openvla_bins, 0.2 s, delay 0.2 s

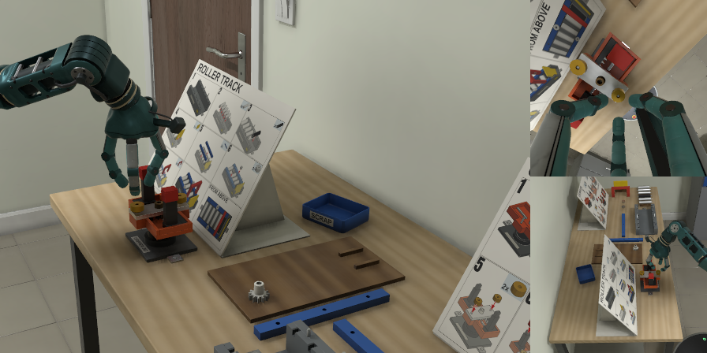R -233 10 1304, -1 92 38, -79 22 -57, 34, tips 0 -26 153, 22 13 153, -22 13 153. Base. Camera 646, 1 -92 -38

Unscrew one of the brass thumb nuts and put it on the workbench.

128 131 129 128 151 138 62 128 128 128 128 128 128 128 128 128 128 128 128
